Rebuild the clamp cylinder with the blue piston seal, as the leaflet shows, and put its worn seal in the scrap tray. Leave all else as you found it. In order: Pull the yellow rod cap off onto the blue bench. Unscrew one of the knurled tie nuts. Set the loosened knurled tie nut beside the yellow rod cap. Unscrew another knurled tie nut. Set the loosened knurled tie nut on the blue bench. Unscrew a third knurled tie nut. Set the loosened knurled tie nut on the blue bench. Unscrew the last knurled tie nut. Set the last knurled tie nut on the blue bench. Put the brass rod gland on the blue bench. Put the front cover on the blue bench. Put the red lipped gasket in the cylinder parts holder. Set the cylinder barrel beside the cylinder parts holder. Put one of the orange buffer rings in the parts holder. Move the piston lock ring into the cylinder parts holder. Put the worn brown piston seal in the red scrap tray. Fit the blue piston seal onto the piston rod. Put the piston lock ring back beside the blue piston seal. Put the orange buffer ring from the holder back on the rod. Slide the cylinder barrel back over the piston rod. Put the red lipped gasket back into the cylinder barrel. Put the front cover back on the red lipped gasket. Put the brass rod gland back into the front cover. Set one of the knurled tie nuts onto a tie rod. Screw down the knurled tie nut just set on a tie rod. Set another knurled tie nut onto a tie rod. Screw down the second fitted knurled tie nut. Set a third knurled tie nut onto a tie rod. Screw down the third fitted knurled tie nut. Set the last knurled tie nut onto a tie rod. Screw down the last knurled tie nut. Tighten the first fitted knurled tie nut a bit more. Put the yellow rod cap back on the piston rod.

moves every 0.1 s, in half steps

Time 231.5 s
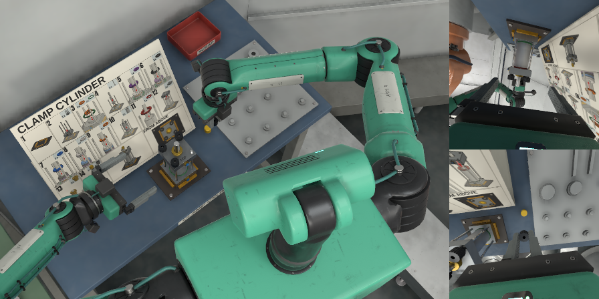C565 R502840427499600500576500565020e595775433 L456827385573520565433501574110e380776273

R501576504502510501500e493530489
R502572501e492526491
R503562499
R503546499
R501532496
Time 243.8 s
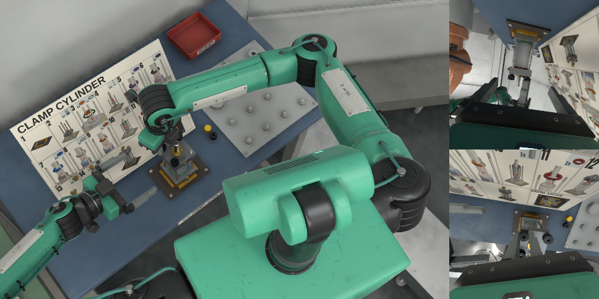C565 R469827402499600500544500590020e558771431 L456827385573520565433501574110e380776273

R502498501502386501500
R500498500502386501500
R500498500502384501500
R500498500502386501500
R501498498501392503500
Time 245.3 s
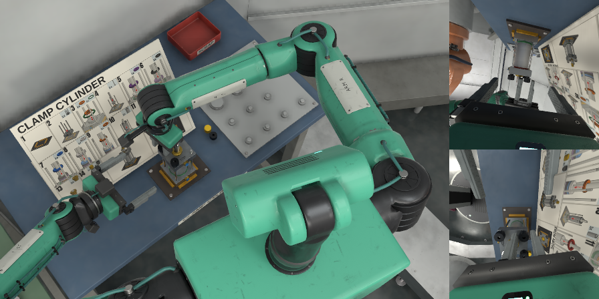C565 R469827401499600499424499565028e556762433 L456827385573520566433501574110e380776273

R503498499500518500500
R503498499500546500500
R503498499500576500500
R503500499500598500500
R503500499500610500500
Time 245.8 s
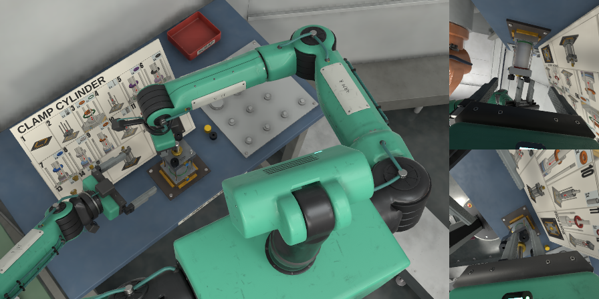C565 R469827401499600500474500597028e557765433 L456827385573520565433501574110e380776273

R504498499500614500500
R503498499499616502500
R503498499499616502500
R503498499500612500500
R504500499500608500500
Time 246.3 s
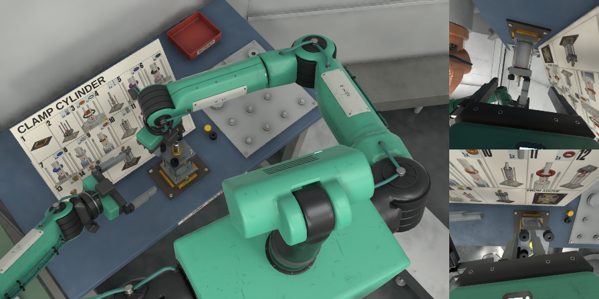C565 R469827402499600501570500571028e558771431 L456827385573520565433501574110e380776273

R503500499500582500500
R503500499500542500500
hold
R503498499
R503498499500498500486
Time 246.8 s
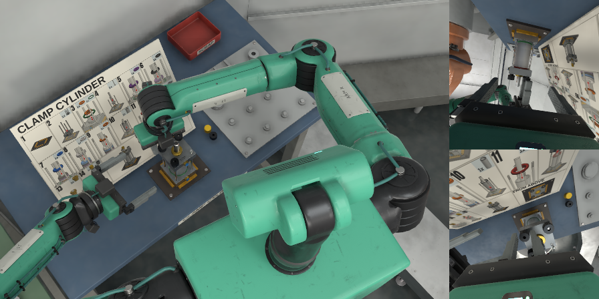C565 R469827401499600501587500549028e558774430 L456827385573520565433501574110e380776273

hold
hold
R503498499
R503498499500484500500
R503498499500454500492
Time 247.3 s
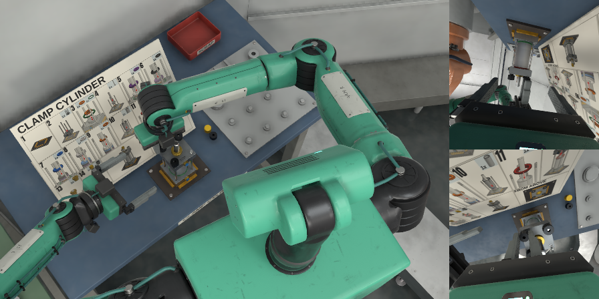C565 R469827402499600501583500556019e558774430 L456827385573520565433501574110e380776273

R503496499500424500500
R503496499500402500500
R501498498502390501500
R501498498502386501500
R503498499502386501500
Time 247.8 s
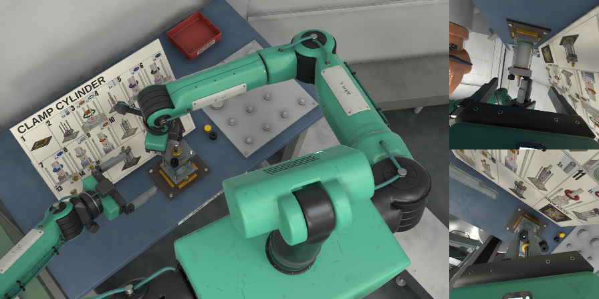C565 R469827401499600500504500600019e557768432 L456827385573520565433501574110e380776273

R503498499500386500500
R503498499500386500500
R503496499502390501500
R503496499502416501514
R503496499500460500508
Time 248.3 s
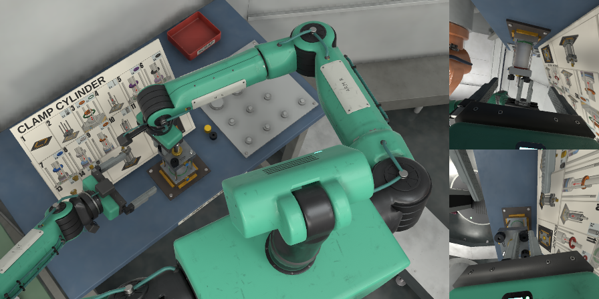C565 R469827401499600500425499566030e556762433 L456827385573520565433501574110e380776273

R503498499500490500500
hold
hold
hold
R503498499499516502500
R502496501499546502500
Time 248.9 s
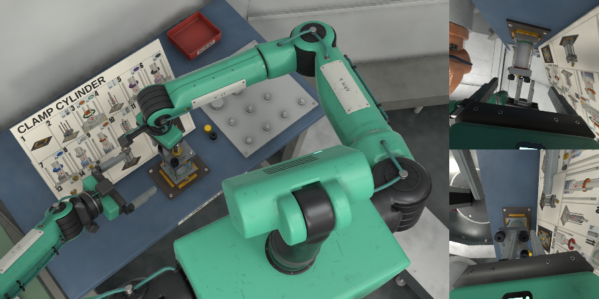C565 R469827401498600500427499568027e556762433 L456827385573520565433501574110e380776273

R502496501500576500500
R503498499500598500500
R503500497500610500500
R504500499498614499500
R504500499498616499500
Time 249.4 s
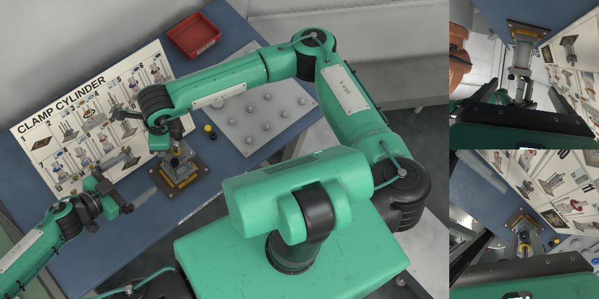C565 R469827401499600500505500600027e557767432 L456827385573520565433501574110e380776273

R504500499500616500500
R503498499500612500500
R503498497500608500500
R501498498500582500500
R503500499500542500500
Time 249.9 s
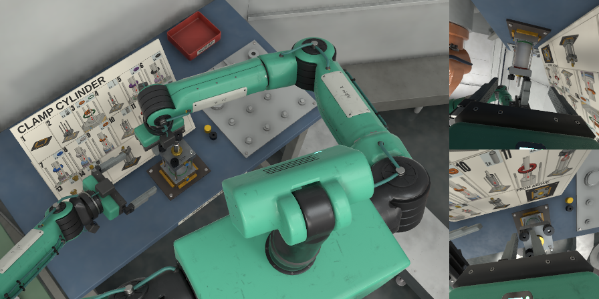C565 R469827401499600500585500553027e558774430 L456827385573520565433501574110e380776273

R503498499
hold
R503498499500500500486
hold
hold
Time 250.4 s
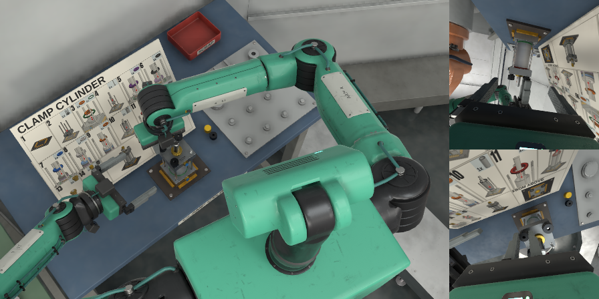C565 R469827401500600500588500548020e558774430 L456827385573520565433501574110e380776273

hold
R501498498502482501500
R501498498502452501492
R501498498500424500500
R500498500500402500500
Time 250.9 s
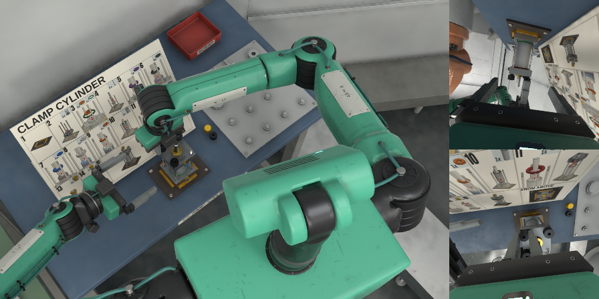C565 R469827401499600501569500573019e557772431 L456827385573520565433501574110e380776273

R500498500501388503500
R500498500501384503500
R500498500502386501500
R500498500502386501500
R501500498502386501500
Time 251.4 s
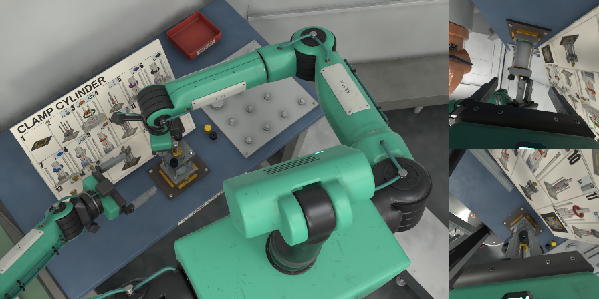C565 R469827401499600500473500596019e556765433 L456827385573520565433501574110e380776273

R501500498499390502500
R501500498499416502500
R501500498499458502500
hold
hold
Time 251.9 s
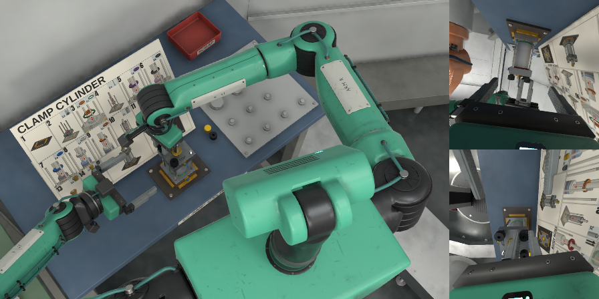C565 R469827401499600499424500565019e556762433 L456827385573520565433501574110e380776273

R503498499500500500500
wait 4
R503498499
hold
hold
R503498499500500500515
R503498499500500500508
hold
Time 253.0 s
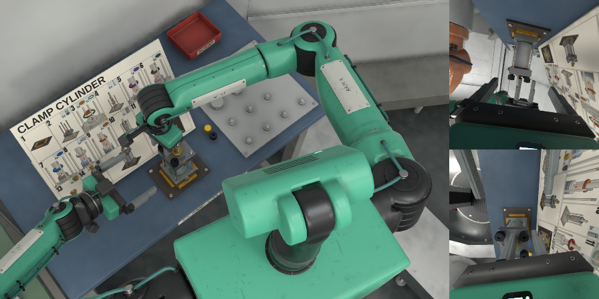C565 R469827401499600499424500565027e556762433 L456827385573520565433501574110e380776273

hold
hold
R503498499502520501500
R503498499502550501500
R503500499499578502500
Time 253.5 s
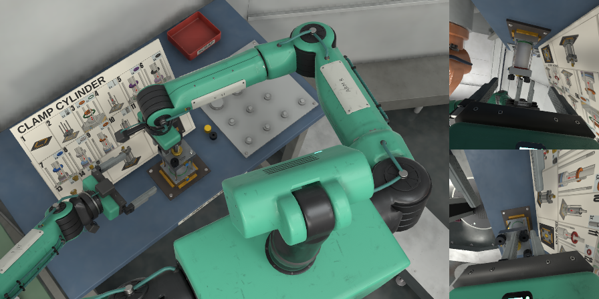C565 R469827401499600500442499581027e556763433 L456827385573520565433501574110e380776273

R503500499497600501500
R503500499498612499500
R502498501500614500500
R503498499500614500500
R504498499500614500500
